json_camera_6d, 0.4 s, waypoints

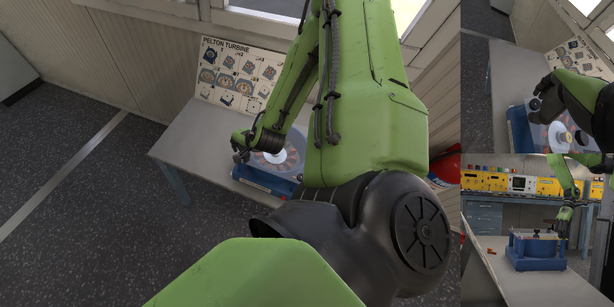R 38 2 680, 4 56 83, -43 -74 52, 40, tips 15 19 124, 24 74 125, 6 74 125, -10 40 66. Base. Head -37 57. Camera 748, 0 -54 -84
{"arm": {"position": [0.038, 0.002, 0.680], "rotation": [-0.904, 0.372, -0.211, -0.426, -0.738, 0.524], "gripper": 0.040, "thumb": [0.015, 0.019, 0.124], "index": [0.024, 0.074, 0.125], "middle": [0.006, 0.074, 0.125], "ring": [-0.010, 0.040, 0.066]}, "base": [0.000, 0.000, 0.000], "head": [-0.651, 1.001]}

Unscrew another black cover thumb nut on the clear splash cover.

{"arm": {"position": [0.038, 0.002, 0.680], "rotation": [-0.903, 0.374, -0.210, -0.427, -0.736, 0.525], "gripper": 0.030, "thumb": [0.015, 0.024, 0.124], "index": [0.024, 0.069, 0.125], "middle": [0.006, 0.069, 0.125], "ring": [-0.010, 0.041, 0.066]}, "base": [0.000, 0.000, 0.000], "head": [-0.650, 1.000]}
